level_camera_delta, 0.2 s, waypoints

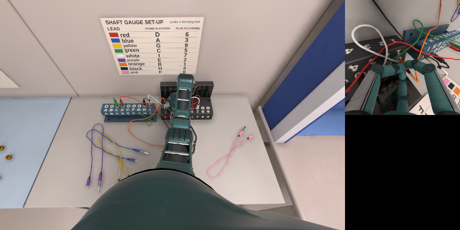R -30 694 533, -57 76 31, -67 -65 37, 3, tips 0 -3 146, 12 7 151, -11 6 152. Base. Camera 1646, 0 83 56, 100 0 0

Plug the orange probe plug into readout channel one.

R500504500500500500497t500501499i483490490m517490490 B500500500
